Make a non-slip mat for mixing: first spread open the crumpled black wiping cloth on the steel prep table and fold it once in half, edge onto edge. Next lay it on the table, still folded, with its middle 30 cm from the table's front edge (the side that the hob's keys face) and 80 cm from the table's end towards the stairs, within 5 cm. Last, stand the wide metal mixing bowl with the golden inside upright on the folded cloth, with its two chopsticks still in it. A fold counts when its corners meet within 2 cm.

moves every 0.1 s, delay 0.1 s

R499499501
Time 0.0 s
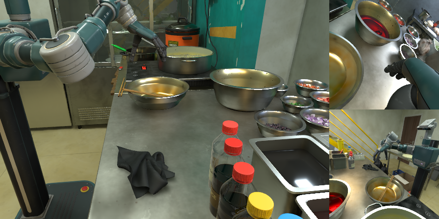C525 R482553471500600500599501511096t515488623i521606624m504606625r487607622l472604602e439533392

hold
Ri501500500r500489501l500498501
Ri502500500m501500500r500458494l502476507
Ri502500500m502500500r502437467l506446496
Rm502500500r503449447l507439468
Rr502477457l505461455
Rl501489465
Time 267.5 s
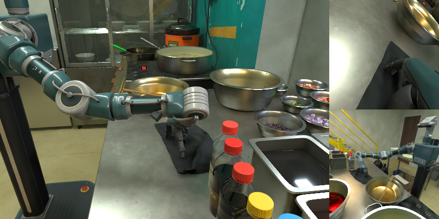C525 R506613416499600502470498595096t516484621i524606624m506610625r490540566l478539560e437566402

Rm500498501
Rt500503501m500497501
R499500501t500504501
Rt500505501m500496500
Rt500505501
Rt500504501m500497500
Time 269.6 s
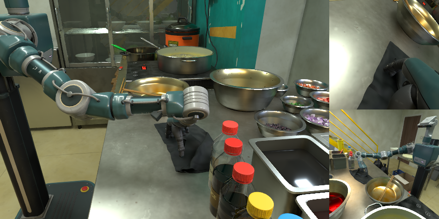C525 R506613416499600502470498595096t515491623i524606624m506606625r490540566l478539560e438566402

hold
hold
Rm500500499
Rm500501500
hold
hold
hold
Rm500499500
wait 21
R498488501t500503500i500498501m500497500
R498476501t500505501i500496501m500494500
R498470504501502500500t500503501i500496501m500495500
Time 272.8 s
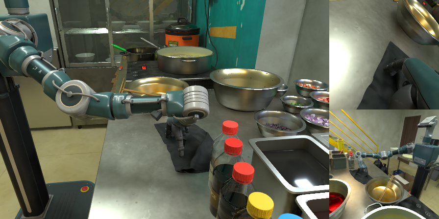C525 R506612416499600502470498595096t516492623i524606624m506606625r490540566l478539560e438566402

R498473508500504500500t499501501i500496500m500498500
R498482510500510500500i500497500m500498500
R499489510500515500500t500502500i500497500m500497500
R499494509500518501500t500504501i500498501m500498501
R500495510500519500500t500513501i500494501m500494500r500500498l501500498
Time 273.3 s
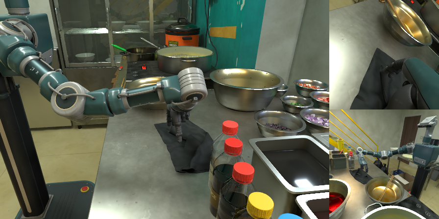C525 R506600420499600502485498599088t515496625i524599625m506599625r490540566l478539560e434568398

R500497512500519500500t500503500i500496500m500496500r500500499l501500500
R499497513500519500500t500508501i500495501m500495500r500500499l500500499
R499497513500519500500t500496499i500501499m500498500r500500501l500500501
R500497513500519500500t500500499i500497500m500495500
R500497513500519500500t500498499i500499499
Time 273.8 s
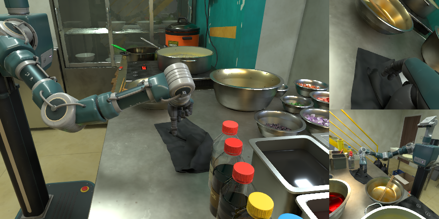C525 R506599425499600501516499599074t515504626i524593626m506593626r490540565l479539559e429573396

R500498513500519500500t500502500i500496500m500495500
R499498513500518500500t500504500i500496500
R500497513500518500500i500498500
R500497513500519500500t500517499i500492500m500492499r500500498l500500498
R500498513500519500500t500502500i500496500m500495500r499500500l501500500
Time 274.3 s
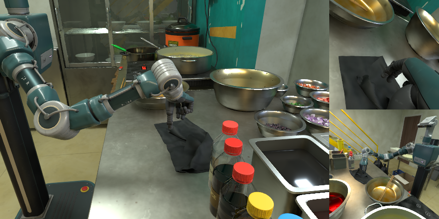C525 R507598431500600501547499588068t515506625i523589626m506588625r490540566l479539560e424578395

R500498513499519499500t500502500i500496500r500500501l500500501
R500497513499518500500t500506500i500496500m500496500r500501500l501500500e495504499
R499497513500518500500t501519497i500491499m500491498r500500497l500500498
R500497512500518500500t500501500i500497500m500498500r500499500l501500500
R499499509500512500500r500500501l500500501
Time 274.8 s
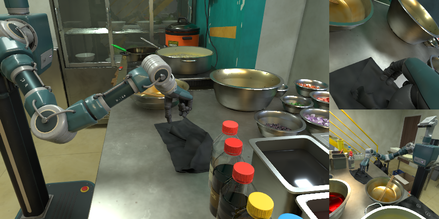C525 R508597438500600500576500565039t516523624i523578625m506577624r490540564l479539558e421582395

Rm500504501
hold
hold
R499499501
hold
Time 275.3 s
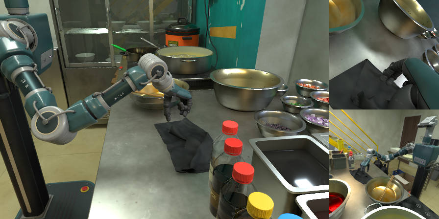C525 R508597439500600500580500559052t515514625i523580626m506580625r490540566l479539560e421582396

hold
R500499501
hold
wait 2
R495510503500506500500
R492520506500511500500
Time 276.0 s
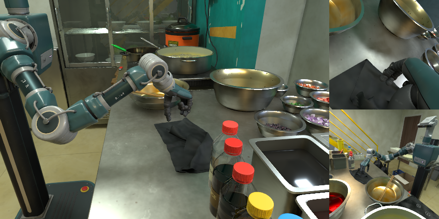C525 R508597439500600500581500559052t515514625i523580626m506580625r490540566l479539560e421582396

R491525507500512500500
R493522506499509500500
R496520503499506500500
R498517501
R499511500
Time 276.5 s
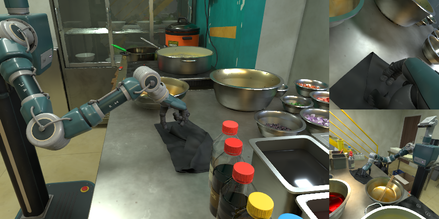C525 R505608441500600500589500545052t515514625i523580626m506580625r490540566l479539560e415588397

hold
hold
Rt500503500i500497500m500497500
Rt500505500i500498500m500498500
Rt501513498i500494499m500495499r500500498l500500498
Rt500503500i500496500m500496500r500499500l501500500
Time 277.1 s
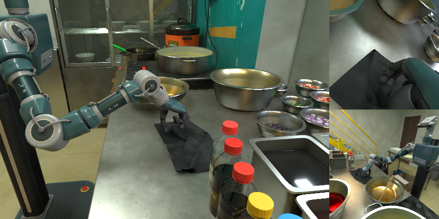C525 R505611441500600499589500545043t515519624i523577625m506578625r490540566l479539559e414589397

Rt500510498i500494499m500494499r500500499l500500499
Rt499497501i500500501m500499501r500500501l500500501
R498500501t500505500i500497500m500498500
Rt501512498i500493499m500494499r500501498l500500498
Rt500501500i500498500m500499500r500500501l501500500
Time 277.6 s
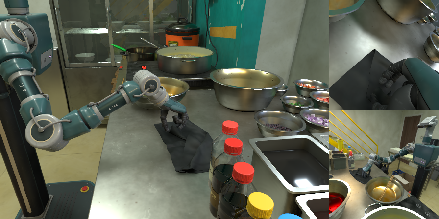C525 R505611441500600499589500545033t515525624i523572625m506573625r490540566l478539559e414589397

R499499500t499495500m500500501r500500501
Rt499495501i500502501
Rt500504500i500498500m500498500r500500499
Rt500501501r500499500
Rt500504499i500496499m500496499r500500499
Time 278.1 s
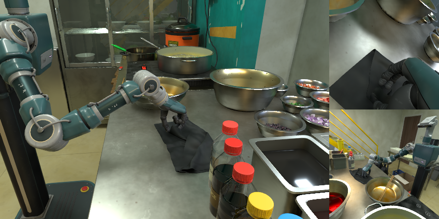C525 R505611441500600499589500545027t515528624i523569625m506570625r490540566l479539559e414589397

Rt501512497i499492498m500492498r500500498l500500498
R498499501t500501500i500497500m500496500r500501500l500500501
Rt500506499i500498500m500498500l499500500
Rt501513496i500494499m500494498r500501498l500501498
Rt502518494i499491498m500492497r500500497l501500497
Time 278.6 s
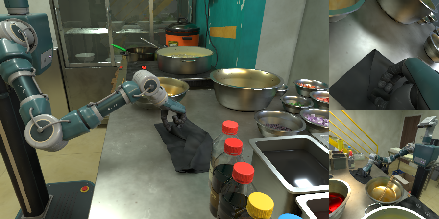C525 R505611441500600499589500545015t515534623i523564625m506565625r490541565l478539559e414589397

Rt503521491i499488496m500489495l501501497
Rt501513495m500493498r500500497l501501498
R499499500t502519491i498488496m499491497l500500498
Rt502519490i498487495m499491496r500500497l500500498
R498500500t503523487i497484494m499488494r500500497l500500498
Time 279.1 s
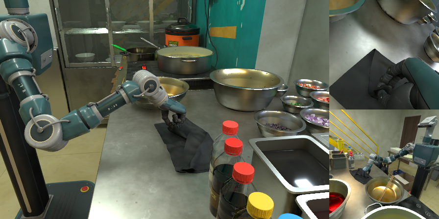C525 R505611441500600499589500545000t517547620i523559624m506557622r490541561l479540555e414589397

Rt503524486i497483493m500487494l500501498
Rr500501497l500501498
Rt503525486i497482493m499487494l500501498
Rm498486494
Ri498481492m499486493r499501499
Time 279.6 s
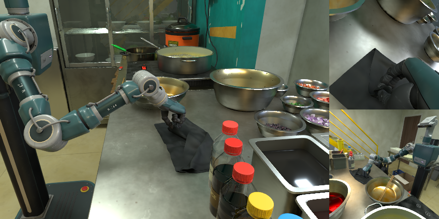C525 R504611441500600499589500545000t516547620i522559625m506556623r490541557l478541551e413589396

Rt504526485m500486493
Ri497481492r499502499
Rt503527484m498485492
R499499501
Ri498480492
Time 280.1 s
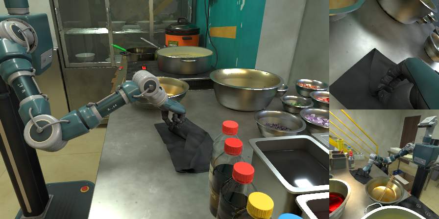C525 R504611441500600499589500545000t516548620i521558625m505555623r490543556l478542551e413589397

hold
hold
Rt504527484m498485492
R499498501500501500500i498479491
R494491500501502498500t503528484
R489482500502503496500
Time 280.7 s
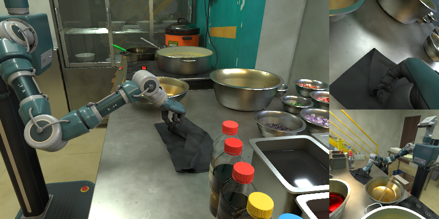C525 R504610441500600500590500544000t518547621i522559626m509555624r490543556l478542551e414589397

R484479501503505494500
R481481504503506494500i498478490
R478487507503508492500
R476493510503511491500
R477499514503512491500t503529483
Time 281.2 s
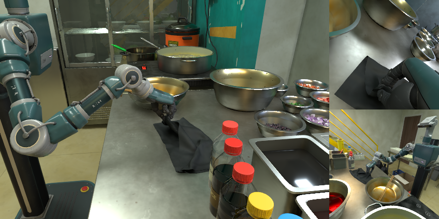C525 R495602443514599504594485532000t517547621i520560626m508555624r490543556l478542551e403592393

R480502517503511492500i500477490
R486506519502510493500
R491509519501509494500
R496511517501508494500m497484491
R500511513500506494500
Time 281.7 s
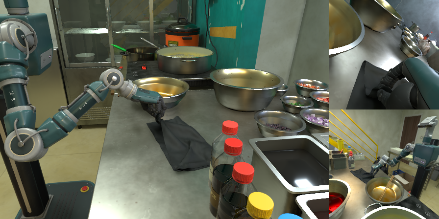C525 R489604451526596504595474515000t518547621i521560626m508555624r490543556l478542551e395600399

R501508508500504496500
hold
hold
hold
hold
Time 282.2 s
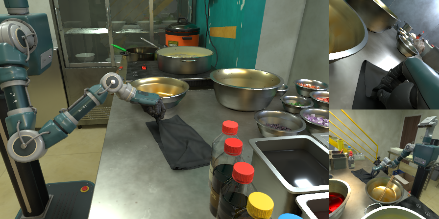C525 R490607453531595503595469511000t517548621i520560626m504552623r490543556l478542551e393604404

hold
hold
R495502504500496497500
R491504508501492494500
R487505509502491492500
R487505507502492491500
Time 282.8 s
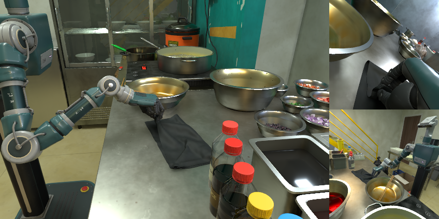C525 R488608456536593507591463518000t517548621i520560626m504552623r490543556l478542551e387604401

R487506505502492492500
R489507503502493492500
R493504502
hold
hold
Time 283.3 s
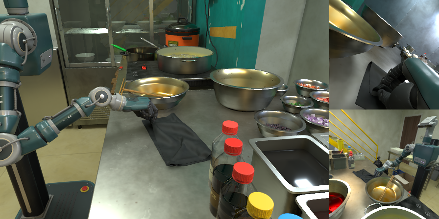C525 R484611457545588513585453525000t517548621i520560626m504552623r490543556l478542551e378603397

hold
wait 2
R498499501499500501500t503528483
R497499501499500503500t501519490i500480492m501492495r500499502l500500501
R497499501499500505500t499501499i502491497m502501499r500498505l501499503
R498499501498500505500t498489503i503497499m502506502r501496507l501498507
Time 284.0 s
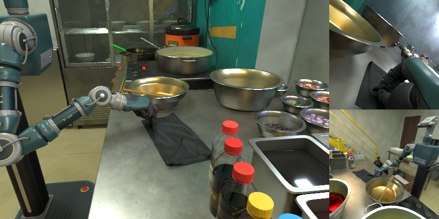C525 R483610457542590512586456525000t518547621i521560626m504552623r490543557l478541552e380602397

R498499501498500505500t497482503i502503499m502511502r500498507
R497499501498500504500t496485503i501501499m502508502
R497499501499499505500t498488501i501507500m501509501r500501503l500500502
R497499501499499505500t500497500i500503500m500502500
R498499501498500505500t501495500i500508501m499506500
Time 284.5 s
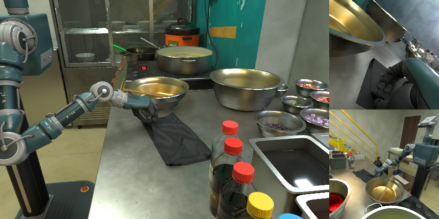C525 R482611457535593510589463527017t514530625i524561625m507563625r490540565l479540558e383601396

R496499501498501505500i500505500
R492497503498501506500i500504500m500504500
R487496505498502507500t500498500
R486491505498502507500
R487485504498502507500
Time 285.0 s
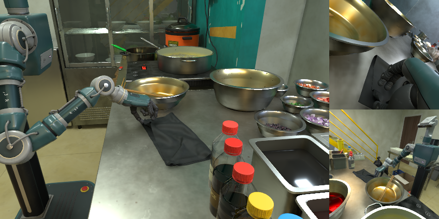C525 R479610458525596507593474526028t515525624i524569625m506569625r490541566l479540559e387601396

R491478502498501506500
R497473499499501504500t500497500i500503500m500502500
R509474492499503504500t500495500i500505500m500505500
R521479485499506506500t500498500i500502500m500502500
R533486478498509508500t500494500i500506500m500506500
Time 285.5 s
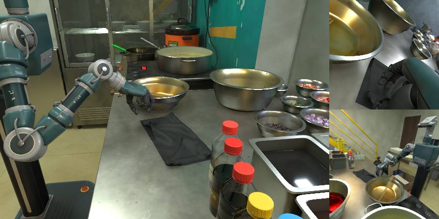C525 R478598456516599504596484522035t515522624i524572625m506572625r490541566l479540559e401598398

R537492475498510508500t500492500i500508500m500508500
R525496483499507505500
hold
R499499500
hold
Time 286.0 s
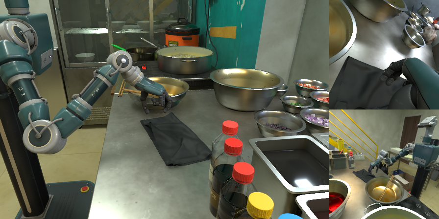C525 R489596448506600501599494512051t515514624i524580625m506580625r490541566l479540559e409594400

hold
Re502488485
Re505474471
Re506465465
R499499501e506464469
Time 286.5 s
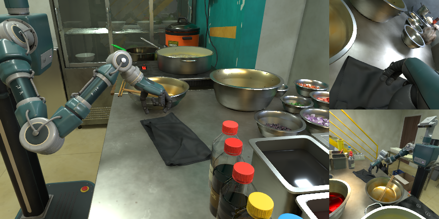C525 R489596448507600500599493512052t515514624i524580625m506580625r490541566l479540559e411586391

Re506463473
Re506463476
R498499501e505464479
Re505465483
Re505466486
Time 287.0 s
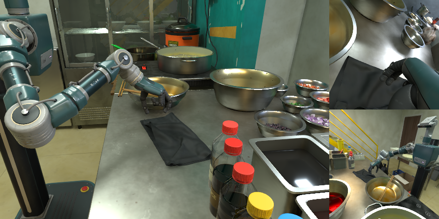C525 R489596448507600500599493512052t515514624i524580625m506580625r490541566l479540559e414568379

R499500501e505467488
Re504470490
Re504472492
Re504473494
Re503478496
